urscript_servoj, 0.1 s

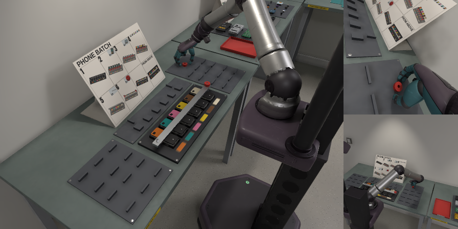R joints 40 57 3 69 43 54 -105, 591 -275 9, 1 0 -100, 77 64 0, 42, tips 15 18 124, 24 76 125, 6 76 125, -10 40 66, -21 39 59. Torso joints 680. Camera 5 819 737, 39 -64 -67, -85 -52 0
servoj([0.7048, 0.9900, 0.0597, 1.2071, 0.7462, 0.9460, -1.8281])
rq_move(143)
set_thumb([0.015, 0.018, 0.124])
set_index([0.024, 0.076, 0.125])
set_middle([0.006, 0.076, 0.125])
set_ring([-0.010, 0.040, 0.066])
set_little([-0.021, 0.039, 0.059])
set_torso([0.680])

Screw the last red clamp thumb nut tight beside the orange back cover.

servoj([0.7049, 0.9959, 0.0618, 1.2079, 0.7478, 0.9397, -1.8318])
set_middle([0.006, 0.075, 0.125])
